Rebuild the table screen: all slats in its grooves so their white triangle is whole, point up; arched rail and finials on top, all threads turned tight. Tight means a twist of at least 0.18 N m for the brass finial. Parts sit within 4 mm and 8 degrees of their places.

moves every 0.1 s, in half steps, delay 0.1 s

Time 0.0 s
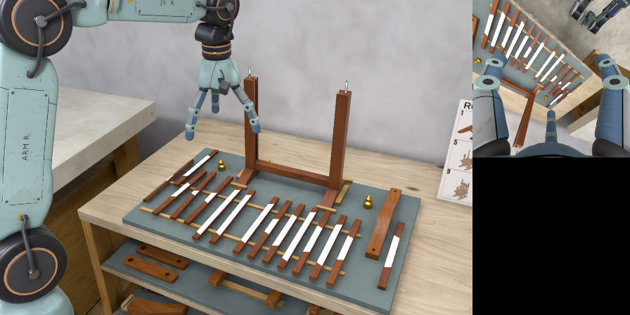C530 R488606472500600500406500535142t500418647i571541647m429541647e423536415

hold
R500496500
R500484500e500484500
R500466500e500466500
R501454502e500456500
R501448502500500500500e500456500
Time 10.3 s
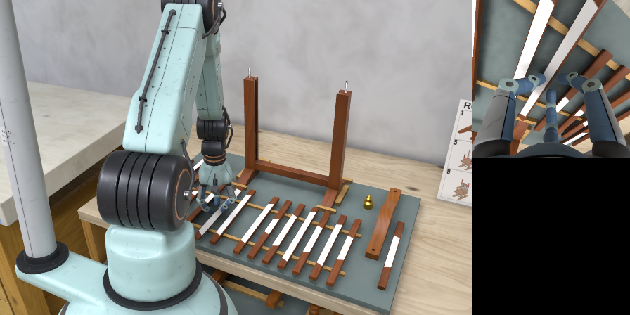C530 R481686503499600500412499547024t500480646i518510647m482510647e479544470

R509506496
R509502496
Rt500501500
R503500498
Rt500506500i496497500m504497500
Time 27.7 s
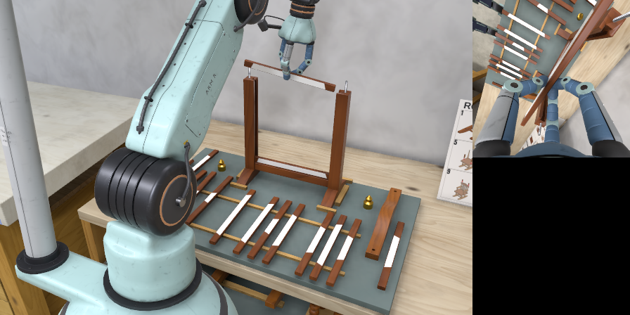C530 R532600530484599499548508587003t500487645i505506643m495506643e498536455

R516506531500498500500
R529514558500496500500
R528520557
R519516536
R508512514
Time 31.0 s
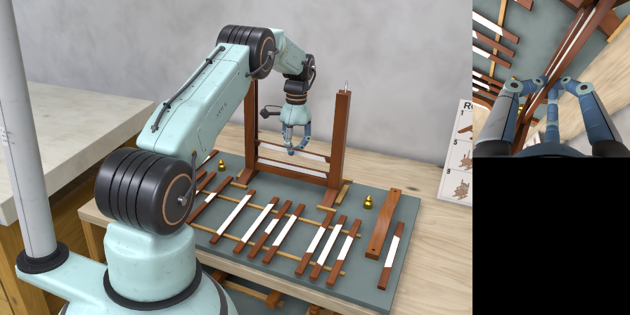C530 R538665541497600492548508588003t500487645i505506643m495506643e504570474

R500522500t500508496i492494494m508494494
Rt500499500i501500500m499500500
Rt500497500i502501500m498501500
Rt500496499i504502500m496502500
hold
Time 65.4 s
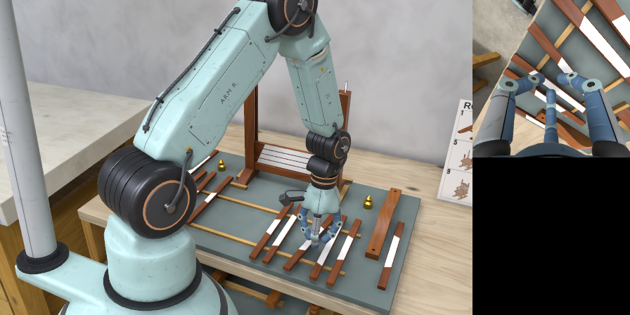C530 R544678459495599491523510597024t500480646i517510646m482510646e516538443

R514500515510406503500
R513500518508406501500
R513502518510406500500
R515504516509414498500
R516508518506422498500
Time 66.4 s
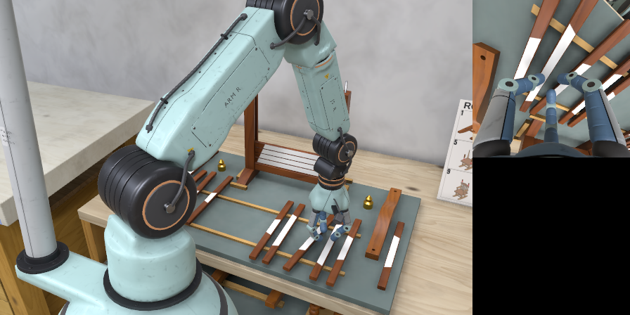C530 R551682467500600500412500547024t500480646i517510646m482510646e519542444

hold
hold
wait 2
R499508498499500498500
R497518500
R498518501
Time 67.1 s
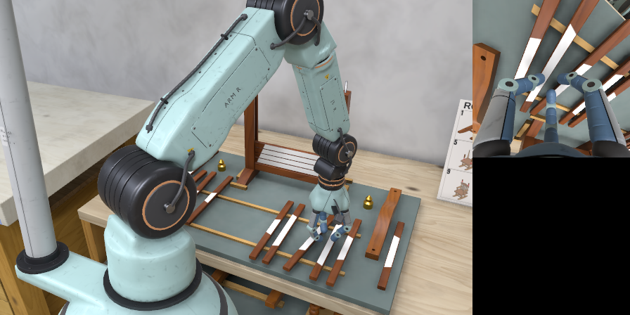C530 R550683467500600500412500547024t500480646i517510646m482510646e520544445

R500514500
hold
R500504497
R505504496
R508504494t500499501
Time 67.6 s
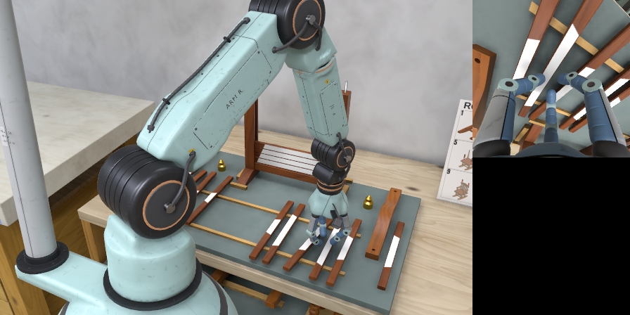C530 R551685467501600500412501547024t500480646i517510646m482510646e520545445

R511506494t500498501
R512508493t500498501
R512508493
R511506494
R509502496
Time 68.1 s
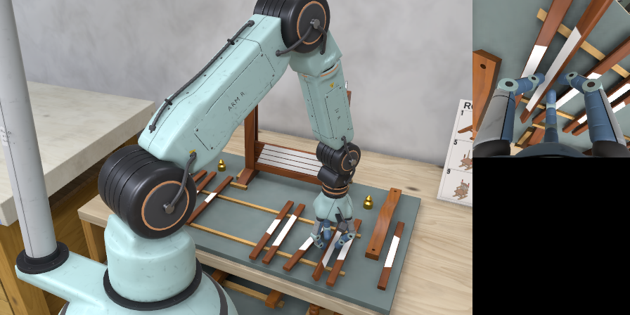C530 R554687465500600500412500547025t500479647i517510646m482510646e523546444

hold
R502500499
Rt500506500i496498501m504498501
hold
Rt500506500i496498500m504498500
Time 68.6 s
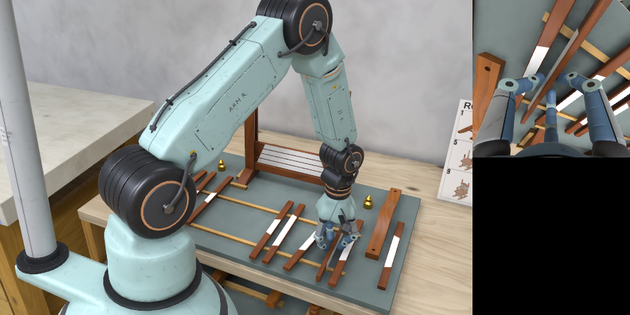C530 R555687464500600500412500547023t500480647i517510647m483510647e523547444

Rt500506500i495497500m505497500
Rt500501499i495497499m505497499
Rt500500499i499499499m505496499
Rt500514493i486491491m514491491
Rt500527485i474484479m525484480
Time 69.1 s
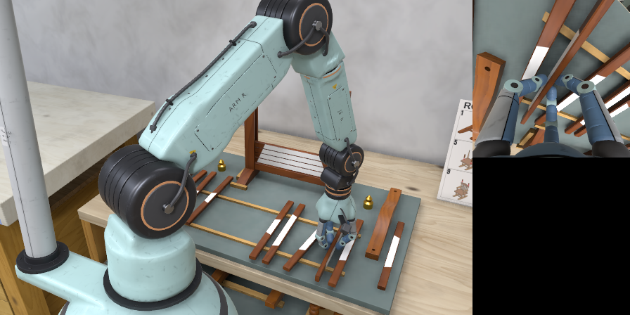C530 R555687464500600500412500547012t500484647i511507647m490507647e523547444

Rt500535476i467479468m531480469
Rt500532478m530480470
Ri471479471
hold
hold
R500480503
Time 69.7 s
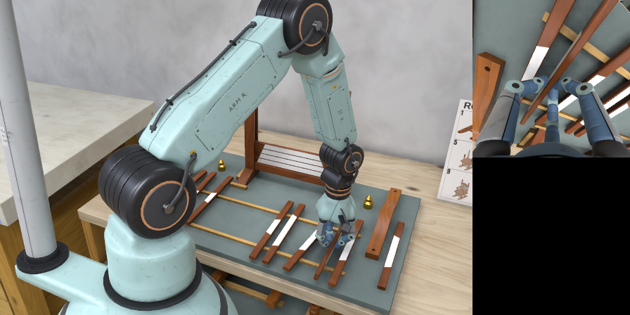C530 R555687464500600500412500547004t500488646i505507643m495507644e523547444

R497454510500502500500
R488424531501514502500
R480406553500528503500
R475400566498540504500
R474406572498546507500
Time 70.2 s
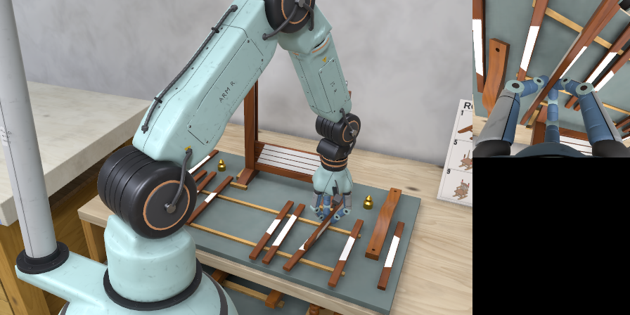C530 R551669473500600500420500559004t500488646i505507643m495507644e515537442

R475408574498552507500
R476412571498554507500
R474414569496556505500
R474414569495556506500
R476416568495556506500
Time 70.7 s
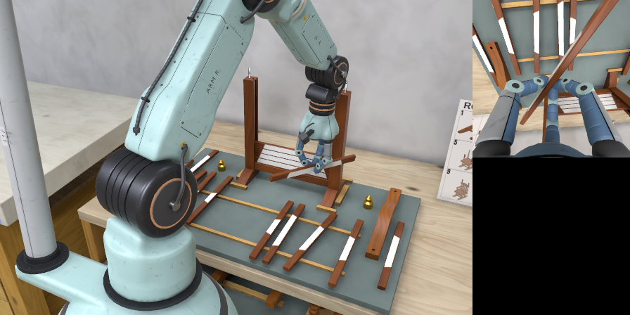C530 R543642494493600498464499593004t500488646i505507643m495507644e502528443

R478416567495556506500
R476416568495556506500
R474414569495556506500
R474412572494554505500
R474412572494550505500
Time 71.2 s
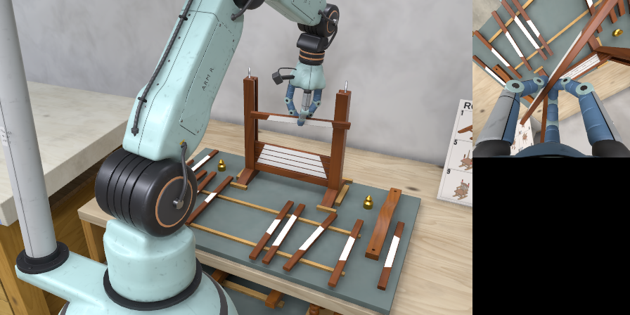C530 R536618513487599498516504599004t500488646i505507643m495507644e497528447

R476412571494546505500
R479422566494538505500
R488446554495524504500
R499472538498512501500
R503490520
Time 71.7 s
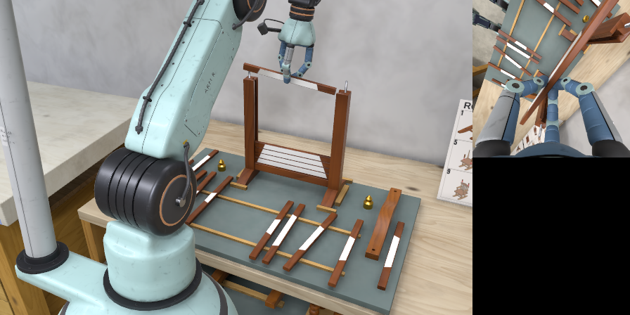C530 R532600529484599497544510589004t500488646i505507643m495507644e498536456

R502498506
hold
hold
hold
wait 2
R516506531
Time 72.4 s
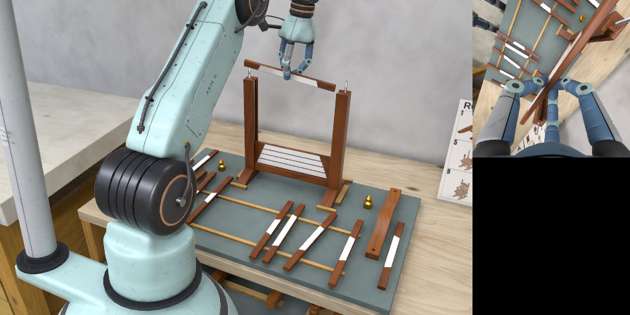C530 R532599530484599498544509589004t500488646i505507643m495507644e498537456

R530512557
R528520554
R518516534502502499500
R508514514
R502514503500500500500
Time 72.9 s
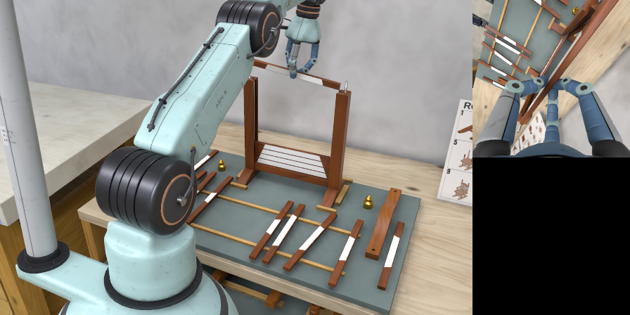C530 R537603540484599498544509589004t500488646i505507643m495507644e505556467

R501518502
R503518500497500500500
R503516498496500495500
R503516498496500491500
R502516499494500489500
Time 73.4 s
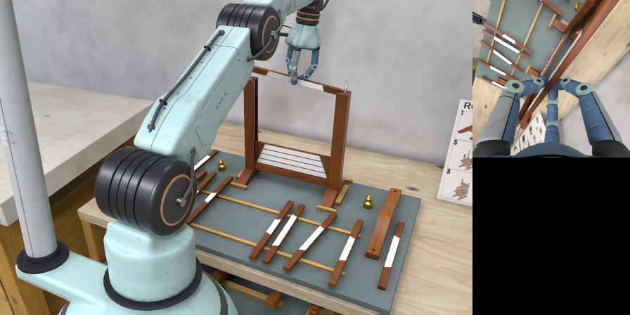C530 R538607540486599496544510589004t500488646i505507643m495507644e505556468

R498518501496500491500
R498524501496500491500
R498526501496500491500
R498518501
R498506501499500498500
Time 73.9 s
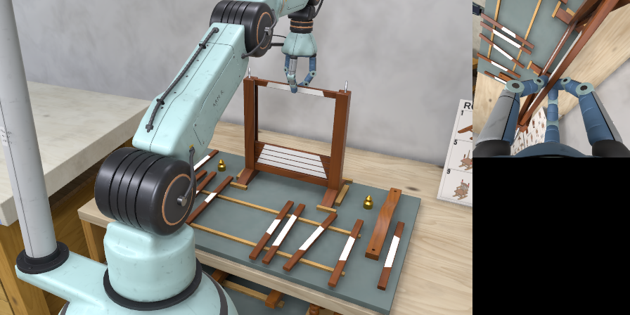C530 R538613540495600492545510589004t500488646i505507643m495507644e502555468

hold
hold
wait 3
R500520500
R498544501
R498574501
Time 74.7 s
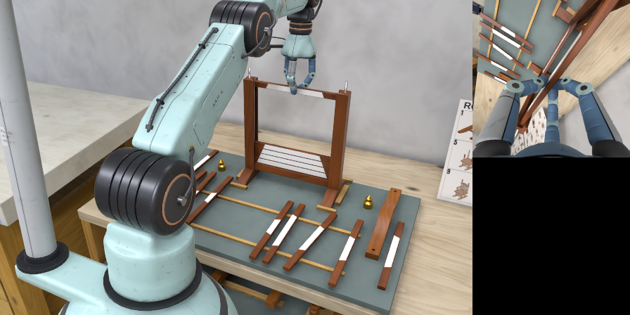C530 R538616540495600491545510589004t500488646i505507643m495507644e501555469

R500596500
R500608500
R500606500
R500604500
R500598500
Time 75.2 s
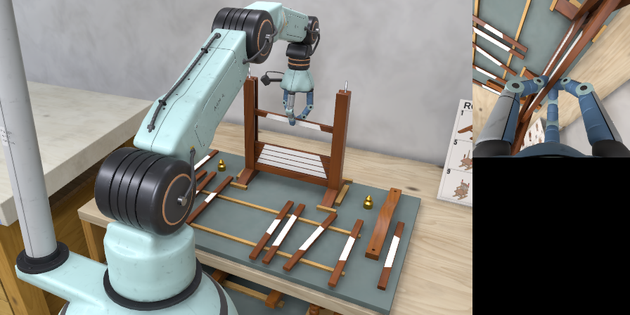C530 R538643540495599491545510589003t500488646i504507643m495507644e503562471

R500574500
R500546500t500524485i477483480m523484480
R500520500t500509496i491494495m509494495
Rt500499500i501500500m499500500
R500500500t500497500i502501500m498501500
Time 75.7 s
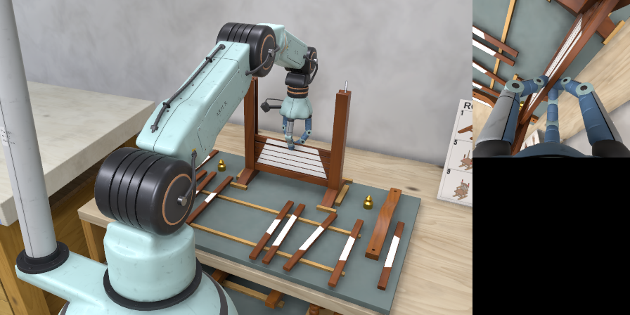C530 R538658540495599491545510589004t500487646i505507644m494507644e504567473

Rt500496499i504502499m496502499
Rt500495499i507502501m493502501
Rt500495500i508502502m492502502
Rt500498500i507501502m493501502
Ri505500501
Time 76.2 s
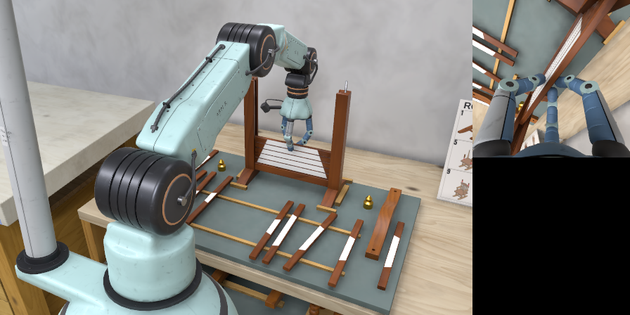C530 R538658540495600491545510589018t500480646i512510645m487510645e504567473

Ri503500501
Ri502500501
hold
hold
R500486500
R500470500m499500501
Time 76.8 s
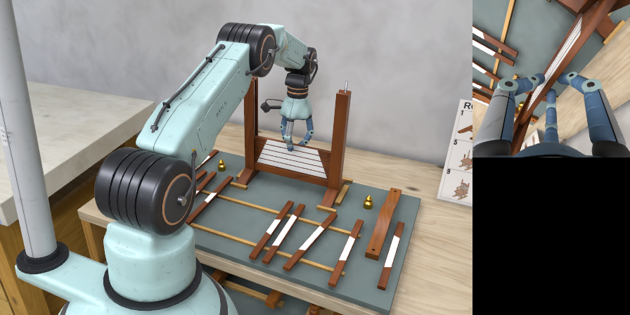C530 R538658540495599491545510589024t500480646i517510647m483510646e504567473

R500460500
R499456498m499500500
R498462497
R495474494
R489484478
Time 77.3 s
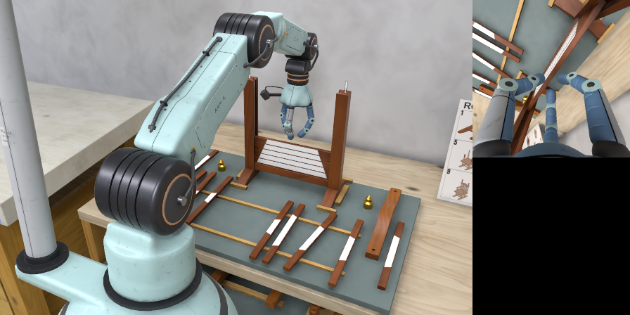C530 R537647539495600491545510589024t500480646i517510647m482510646e502560471

R479490458
R462490429503500498500
R445492401508500497500
R433494388511500494500
R423500398511500494500
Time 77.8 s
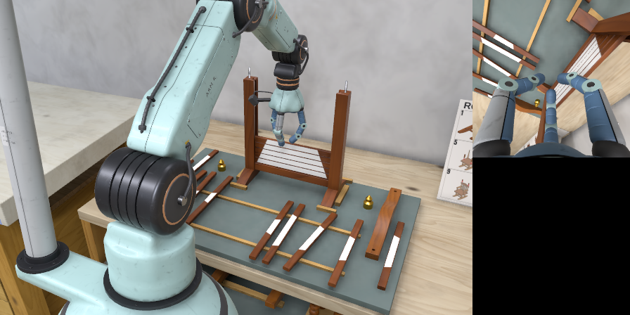C530 R528645522498600496545505589024t500480646i517510647m482510646e497541461

R408516447511500494500
R398534504511500494500
R406546555511502494500
R422548586512502493500
R433546600512500493500
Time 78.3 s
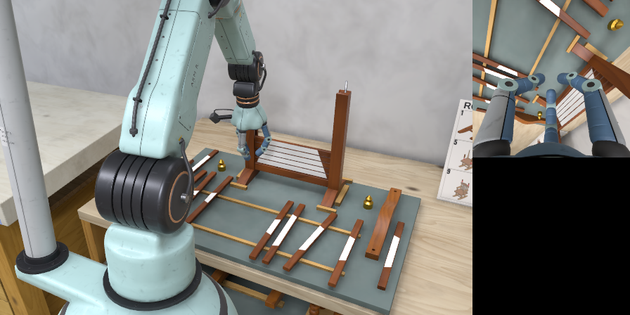C530 R503652520504600508546491588024t500480646i517510647m482510646e484528454

R439544606515500494500
R441544607515500494500
R441544607515500494500
R440546610515500494500
R442546609515500494500
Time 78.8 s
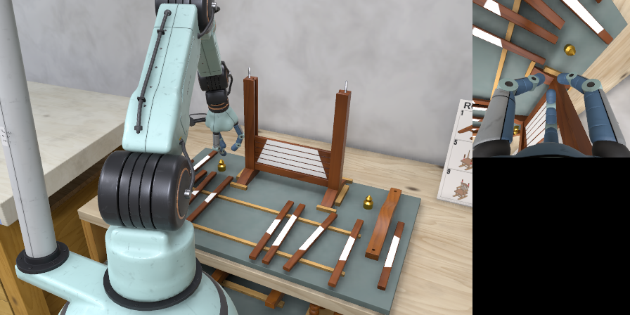C530 R486664550511597521545477586024t500480646i517510647m482510646e475544470

R443544608514502492500
R443544608512502493500
R447546602512500496500
R453546590512500496500
R470540560
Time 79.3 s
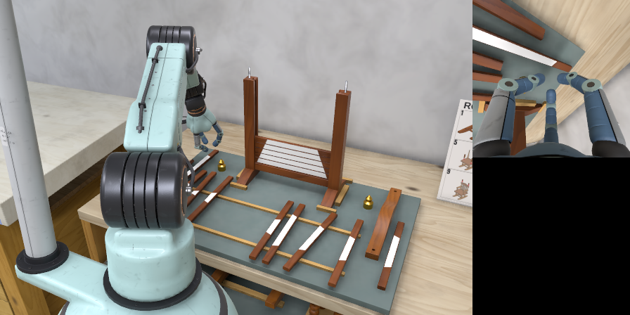C530 R469677581516593531544465582024t500480646i517510647m482510646e463575486

R486534531
R497520512
hold
R502500499502500499500
hold
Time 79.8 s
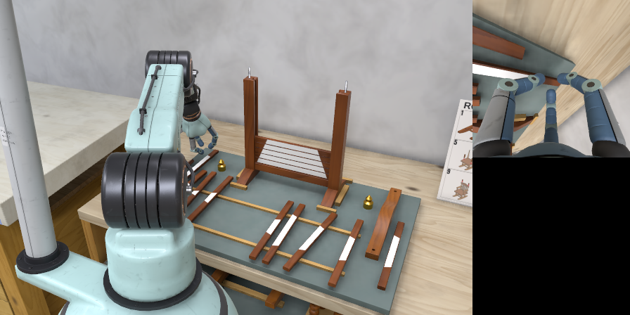C530 R468681585517593533544463582024t500480646i517510647m482510646e461583488

hold
hold
hold
R500514500
R500526500
R501526502
